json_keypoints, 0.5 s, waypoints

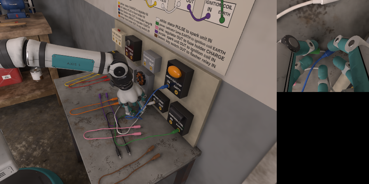R 644 -302 27, 33 -8 -94, 61 -75 27, 38, tips 0 -27 147, 25 -8 146, 16 22 147, -16 23 147, -25 -8 147. Base. Camera 216 -711 553, 59 55 -59, 71 -70 5
{"arm": {"points": [604.6, -292.2, 139.6, 626.3, -279.9, 18.6, 661.6, -323.5, 34.6], "thumb": [0.0, -26.6, 146.9], "index": [25.3, -8.3, 146.4], "middle": [15.8, 21.8, 146.6], "ring": [-16.4, 22.7, 146.5], "little": [-25.2, -8.4, 146.9]}, "base": [0.0, 0.0, 0.000]}

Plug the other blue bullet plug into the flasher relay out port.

{"arm": {"points": [603.1, -290.9, 131.6, 624.7, -278.2, 10.5, 660.4, -322.3, 26.7], "thumb": [0.0, -26.7, 146.9], "index": [25.4, -8.4, 146.3], "middle": [15.8, 22.0, 146.5], "ring": [-16.3, 22.3, 146.5], "little": [-25.3, -8.6, 146.9]}, "base": [-0.2, 0.1, 0.000]}
